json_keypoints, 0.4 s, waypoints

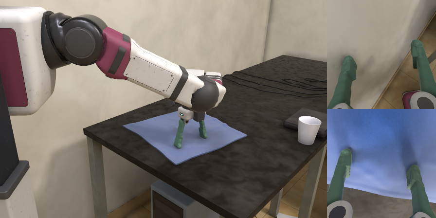R 323 -477 715, 0 0 -100, 58 -81 0, 100. L 288 213 661, 84 0 -54, 0 -100 0, 100. Camera -603 -367 1221, 92 -2 -39, -2 -100 0
{"right": {"points": [323.0, -476.6, 835.2, 288.4, -428.0, 715.0, 358.2, -525.7, 715.3]}, "left": {"points": [186.4, 213.0, 725.0, 287.5, 152.8, 660.7, 287.6, 272.8, 660.4]}}

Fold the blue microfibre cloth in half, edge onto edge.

{"right": {"points": [282.4, -477.6, 831.0, 243.0, -431.8, 711.1, 321.1, -522.9, 710.8]}, "left": {"points": [186.6, 212.0, 725.2, 287.7, 151.8, 660.8, 287.9, 271.8, 660.7]}}
